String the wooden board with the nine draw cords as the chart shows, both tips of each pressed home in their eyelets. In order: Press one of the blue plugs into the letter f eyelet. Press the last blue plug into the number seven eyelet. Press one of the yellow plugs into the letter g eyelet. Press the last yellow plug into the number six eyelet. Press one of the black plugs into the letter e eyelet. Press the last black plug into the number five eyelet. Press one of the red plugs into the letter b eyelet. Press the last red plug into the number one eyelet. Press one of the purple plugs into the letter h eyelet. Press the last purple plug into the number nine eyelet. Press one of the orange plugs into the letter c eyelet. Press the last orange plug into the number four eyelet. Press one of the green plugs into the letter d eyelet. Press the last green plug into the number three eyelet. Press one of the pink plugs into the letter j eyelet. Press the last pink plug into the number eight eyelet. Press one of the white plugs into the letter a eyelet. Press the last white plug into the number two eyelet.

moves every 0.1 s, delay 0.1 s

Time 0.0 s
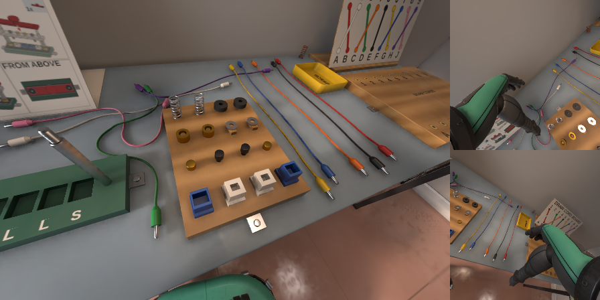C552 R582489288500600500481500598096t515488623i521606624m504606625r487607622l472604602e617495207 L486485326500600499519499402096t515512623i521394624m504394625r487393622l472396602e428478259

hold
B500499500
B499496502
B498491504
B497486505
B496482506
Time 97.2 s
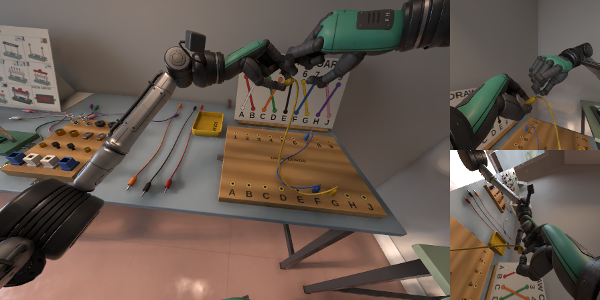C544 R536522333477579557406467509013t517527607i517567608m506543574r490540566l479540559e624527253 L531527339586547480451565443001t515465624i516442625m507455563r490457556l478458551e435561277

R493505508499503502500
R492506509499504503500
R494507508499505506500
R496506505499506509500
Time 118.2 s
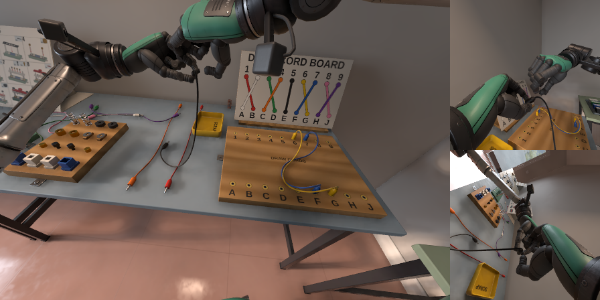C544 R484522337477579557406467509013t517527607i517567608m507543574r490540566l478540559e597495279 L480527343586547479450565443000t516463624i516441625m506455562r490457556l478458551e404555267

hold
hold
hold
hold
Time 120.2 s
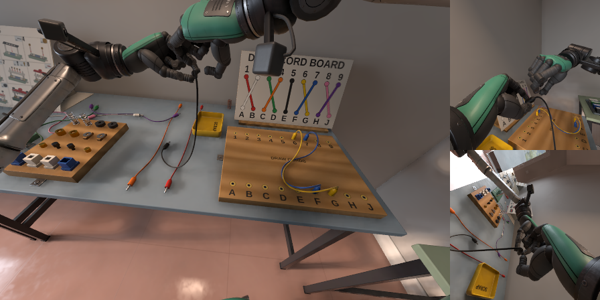C544 R484522337477579557406467509013t517527607i517567608m507543574r490540566l478540559e597495278 L480527343586547479450565443000t516462624i516440626m506455562r490457556l478458551e404555267

R498501502500501500500
R496503504501502500500
R494506506501504501500
R493508508501505503500
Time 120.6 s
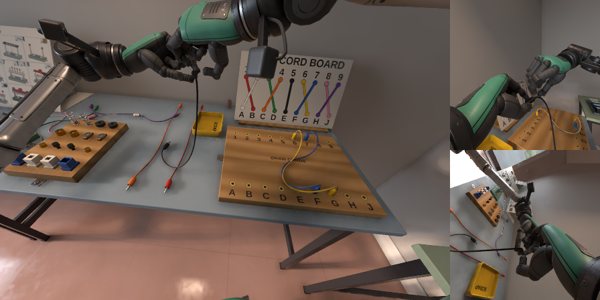C544 R483523338478579558406466510013t517527607i517567608m507543574r490540566l478540559e596495279 L480527343586547479450565443000t516462624i516440626m506455562r490457556l478458551e404555267

R495507508501506506500
R497507506500507508500
R499505504499506508500
R499503502500504506500
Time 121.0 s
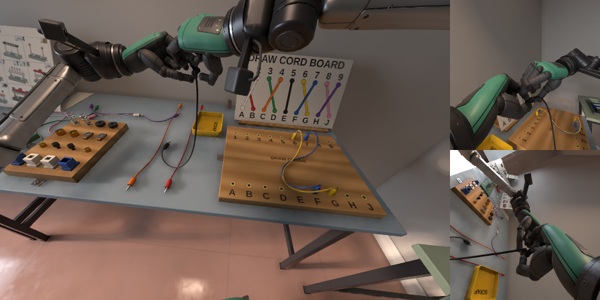C544 R481526341477577560411458519013t517527607i517567608m507543574r490540566l478540559e594495281 L480527343586547479450565443000t516462624i516440626m506455562r490457556l478458551e404555267

R500501501500503504500
R500500500
R500499500500500500500
Rm499500500
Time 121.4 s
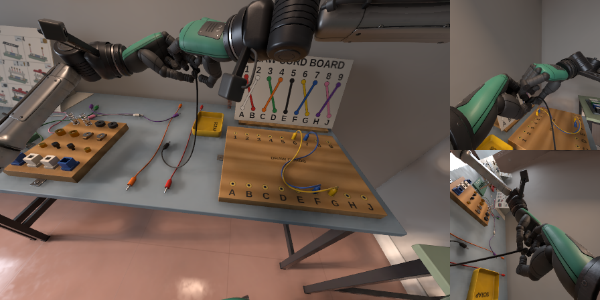C544 R481527342475576560414454522013t517527607i517567608m507543574r490540566l478540559e595497282 L480527343586547479450565442000t516462624i516440626m506455562r490457556l478458551e404555267

Rt500504500i501495500
hold
Rt500504500i500495500
Ri500494500
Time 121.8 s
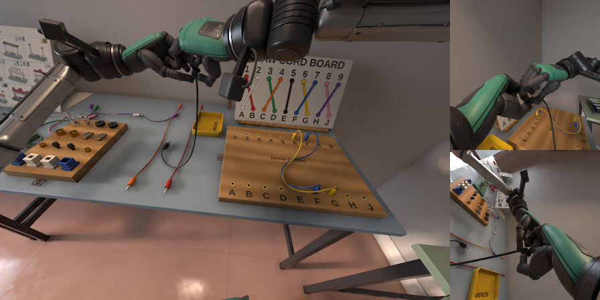C544 R481527342475576560414454522008t517530607i518563608m506543574r490540566l478540559e595497282 L480527343586547479450565442000t516462624i516440626m506455562r490457556l478458551e404555267

Rt500502500
Rt500497499i501494499
Ri501494499
Rt500497500i501494500
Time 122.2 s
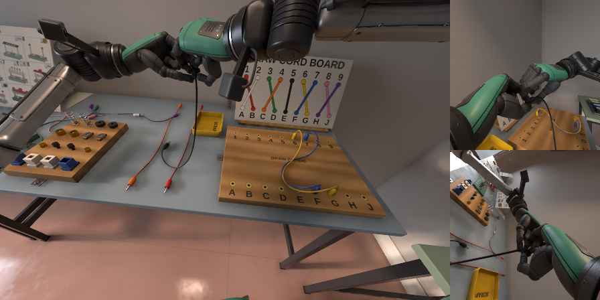C544 R481527342475576560414454522005t517530606i518557608m506543574r490540566l478540559e595497282 L480527343586547479450565443000t516462624i516440626m506455562r490457556l478458551e404555267

Rt500501500i500499499
Rt501506499i501496497m501500498r500500498l501500499
Rt501509497i501493495m501500497r500500497l501500497
R500500499t501509496i501492495m500500497r500500497
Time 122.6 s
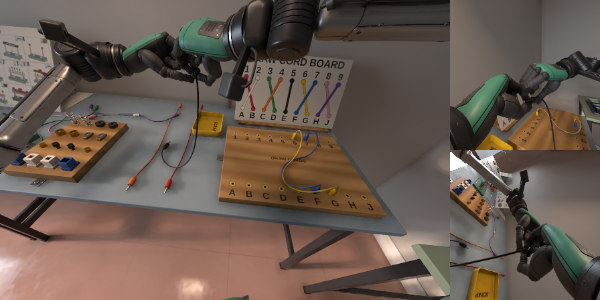C544 R481527342475576560414454522003t518532606i519556608m506543573r490540565l479540559e595497282 L480527342586547479450565443000t516463624i516440626m506455562r490457556l478458551e404555267

Rt501509496i502489494m500500497r500500497l501500498
Rm500500497r500500497l501500498
Ri502489494m500500497r500500497l500500498
Rm500500497r500500497l500500498
hold
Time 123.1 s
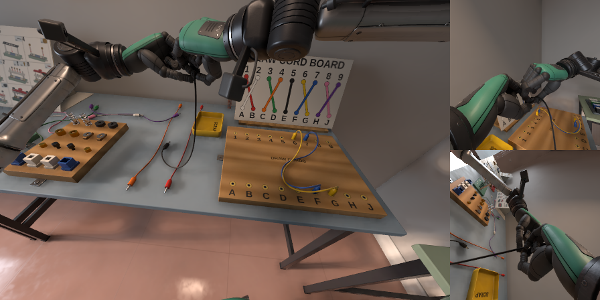C544 R481527342475576560414454522001t518533606i518556609m506543568r490540560l479540555e595497282 L480527342586547479450565443000t515462624i516440626m506455562r490457556l478458551e404555267

Rm500500497r500501497l500501498 Lt501494498i500505499
Lt501500500i500500501
Lt500501500i500499500
Ri502489493m500501498r499501499l500501499 Lt500501500i500499499
Lt500501500i500498499
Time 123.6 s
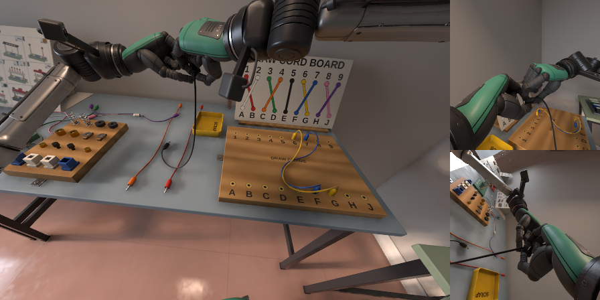C544 R481527342475576560414454522001t518533606i518556609m507543565r490541557l478541552e595497282 L480527343586547479450565443002t515464624i516439626m506455562r490457556l478458551e404555267

Lt500502500i500497500
Rt500507496m500501499r500502499l500500499 Lt500507500i499495500m500501504r500501504l500501503
Lt500508500i499497500
Lt500505500m500501507r501503504l501502506
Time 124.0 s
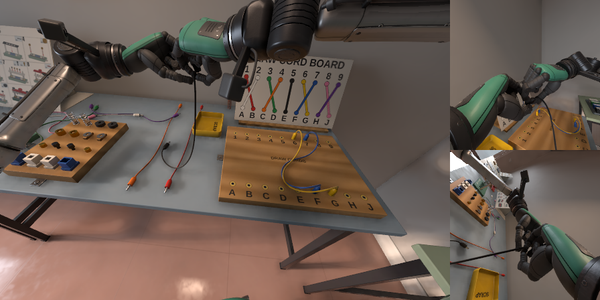C544 R481527342475576560414454522002t518533606i518556609m507545563r490542556l478542551e595497282 L480527342586547479450565443007t515468625i516436626m506455563r490458557l478458551e404555267

Lt500501500m500500504r500501505l500501503
Lm500500502r500501505l500500503
Lm500500502r500499503l500500502
Lr500500502
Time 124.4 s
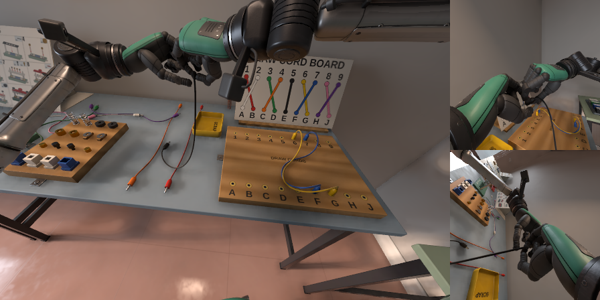C544 R481527342475576560414454522002t518533606i518556609m506545562r490543556l478541551e595497282 L480527342586547479450565443012t515472625i515434626m507456569r490460563l478460556e404555267

L500500501m500500502r500500502l501500501
L499503505m500500502l501500501
L499507510m500500502
L496509515m500500502l500501501
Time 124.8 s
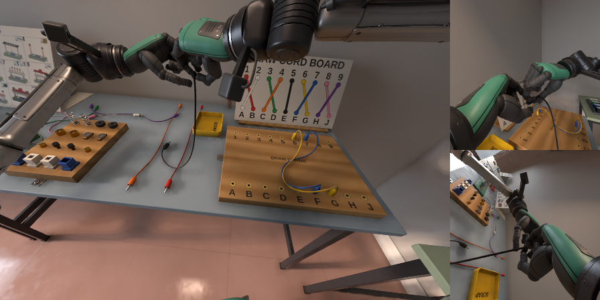C544 R481527342475576560414454522002t518533606i518556609m506545562r490543556l478541551e595497282 L480528344586547479450565443011t515472625i515434626m507456572r490460566l479460559e405555268

L492509519m500500502
L490506518
L489502512
L491499506
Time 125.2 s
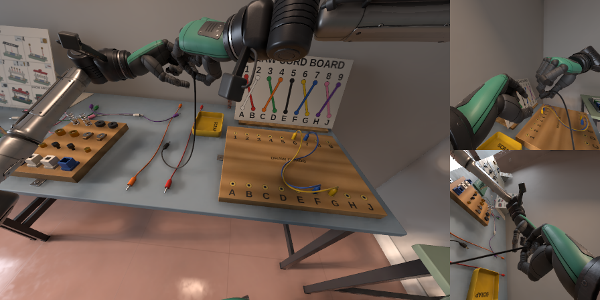C544 R481527342475576560414454522002t518533606i518556609m506545562r490543556l478541551e595497282 L476531351586547479450565443011t515472625i515434626m507456574r490460566l478461559e410553271

hold
hold
L500499500
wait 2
L495497501
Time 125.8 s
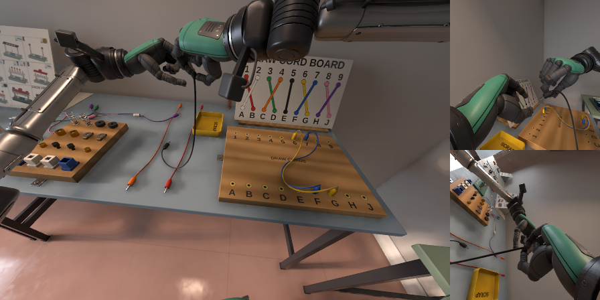C544 R481527342475576560414454522002t518533606i518556609m506545562r490543556l478541551e595497282 L475531352586547479450565443011t515472625i515434626m507456574r490460566l478461559e410551272

R501500500 L490494502
R505500499497500499500 L484495503501499503500
R512500497493499499500 L481499503501498507500
R522500494488498498500t499507496i503488493 L482506501501497513500
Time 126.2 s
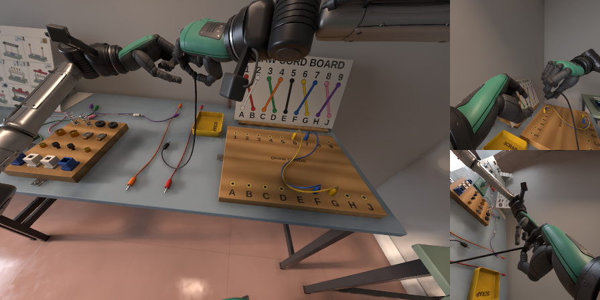C544 R482527342476577559414455523002t518533606i518556609m506545562r490543556l478541551e595497281 L471529353585549480450565443011t515472625i515434626m507456574r490460566l478461559e410549273

R531502492484498497500e518507488 L486515499501496518500e484487493
R537502490479498496500e521517491 L490523498502494523500
R541504489476497495500 L493528497502493526500
R543504488475496495500 L494530496502493526500
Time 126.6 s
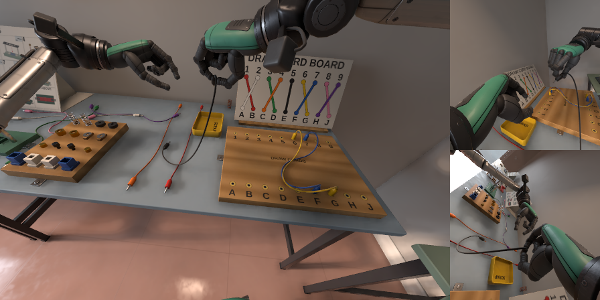C544 R494528338478589539411464530002t517533607i518556609m507545562r490543556l478541551e603500276 L463537354571569486439551440011t515472625i515434626m507456574r490460566l478461559e404544270

R543504488475496496500 L494530496503493526500
R543504489475496495500 L495530497503493527500
R543504489475496495500 L495531497502493527500
R540504490476497495500 L495532497502494525500
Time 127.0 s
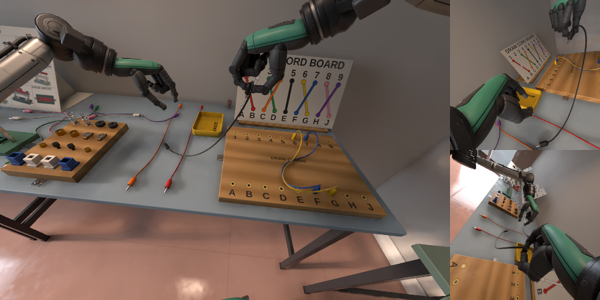C544 R513530332482598504408482534002t517534607i518556609m507545562r490543556l478541551e609506273 L460551353539592495429527434011t515472625i515434626m507456574r490460566l478461559e398541266

R535504491479497495500 L496531497502495523500
R526504494485498496500 L497528498502495519500e497493498
R516503496490499497500 L498524498501496513500
R508501498 L499518498501499507500
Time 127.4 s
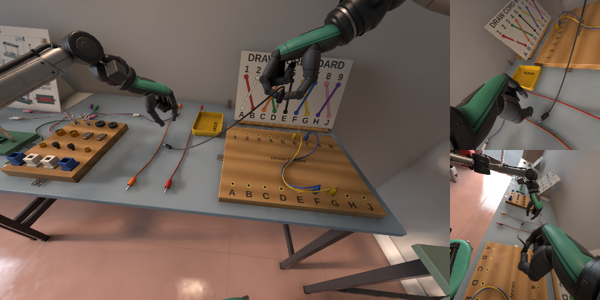C544 R528532327488596476406496533002t517534607i518556609m507545562r490543556l478541551e610508272 L456565352507600499430504429011t515472625i515434626m507456574r490460566l478461559e396538265

R503500499498500499500 L500511499
L500505500500500501500
hold
R500500500
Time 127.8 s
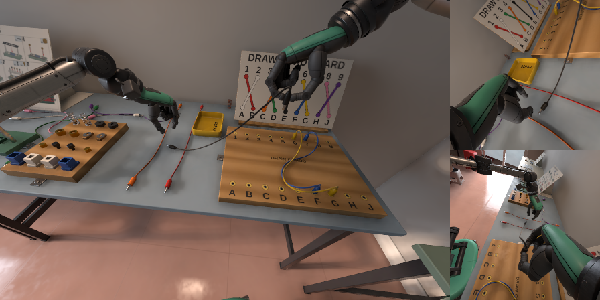C544 R530532326489595471406499533002t517533607i518556609m507545562r490543556l478541551e610509273 L456571351500600500431500428011t515472625i515434626m507456574r490460566l478461559e396539265

hold
hold
hold
hold
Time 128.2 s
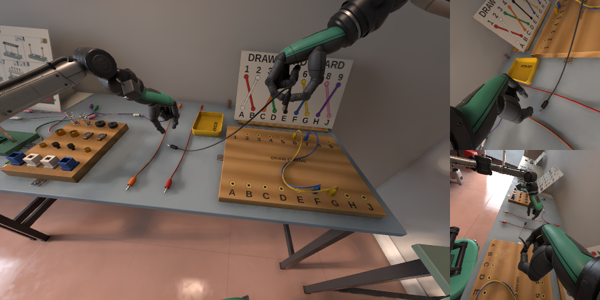C544 R530532326489595471406500533002t517533607i518556609m507545562r490543556l478541551e610509273 L456571351500600500431500428011t515472625i515434626m507456574r490460566l478461559e396538265

hold
hold
hold
hold
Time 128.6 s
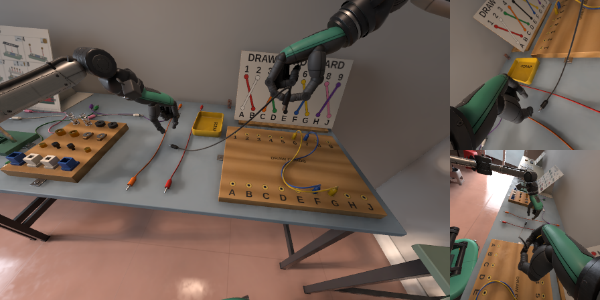C544 R530532326489595471406500533002t517533607i518556609m507545562r490543556l478541551e610509273 L456571351500600500431500428011t515472625i515434626m507456574r490460566l478461559e396538265

hold
hold
hold
hold
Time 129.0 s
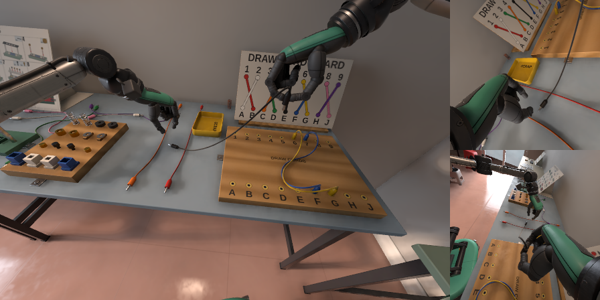C544 R530532326489595471406500533002t517533607i518556609m507545562r490543556l478541551e610509273 L456571351500600500431500428011t515472625i515434626m507456574r490460566l478461559e396539265

hold
hold
hold
hold
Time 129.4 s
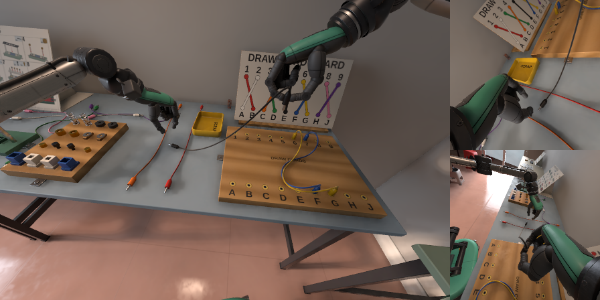C544 R530532326489595471406500533002t517533607i518556609m507545562r490543556l478541551e610509273 L456571351500600500431500428011t515472625i515434626m507456574r490460566l478461559e396539265

hold
hold
hold
hold
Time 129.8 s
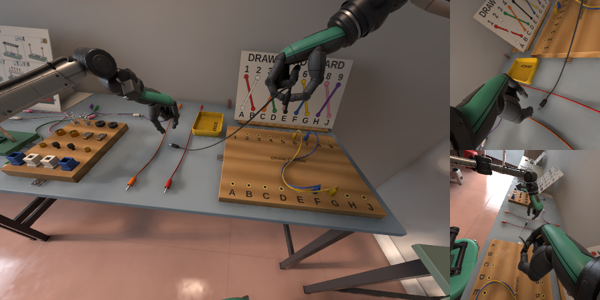C544 R530532326489595471406500533002t517533607i518556609m507545562r490543556l478541551e610509273 L456571351500600500431500428011t515472625i515434626m507456574r490460566l478461559e396539265

hold
hold
hold
hold
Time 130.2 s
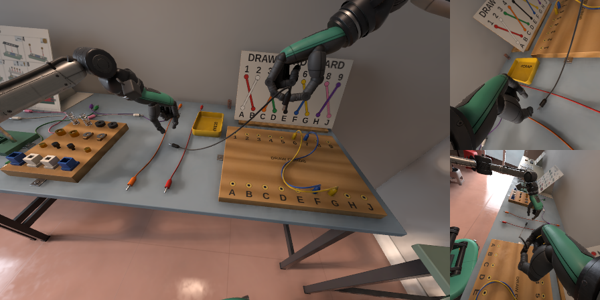C544 R530532326489595471406500533002t517533607i518556609m507545562r490543556l478541551e610509273 L456571351500600500431500428011t515472625i515434626m507456574r490460566l478461559e396539265

hold
hold
hold
hold
